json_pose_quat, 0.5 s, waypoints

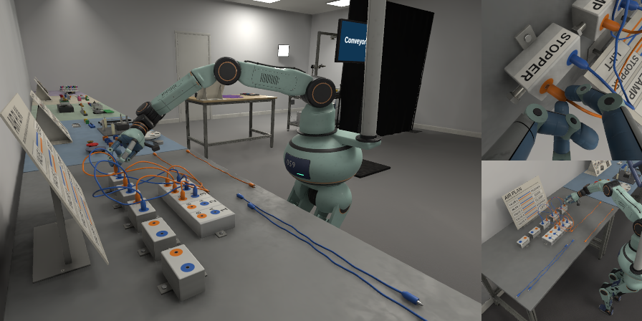R 736 -178 80, 64 52 -57, 50 28 82, 20, tips 0 29 103, 11 6 147, -11 6 146. Base. Camera 904 837 390, -53 -80 -30, -83 55 1
{"arm": {"position": [0.736, -0.178, 0.080], "rotation": [0.177, 0.420, 0.780, 0.428], "gripper": 0.020, "thumb": [0.000, 0.029, 0.103], "index": [0.011, 0.006, 0.147], "middle": [-0.011, 0.006, 0.146]}, "base": [0.000, 0.000, 0.000]}

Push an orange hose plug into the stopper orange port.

{"arm": {"position": [0.736, -0.179, 0.080], "gripper": 0.021, "thumb": [0.000, 0.029, 0.102], "index": [-0.012, -0.004, 0.130], "middle": [0.011, -0.007, 0.129]}}
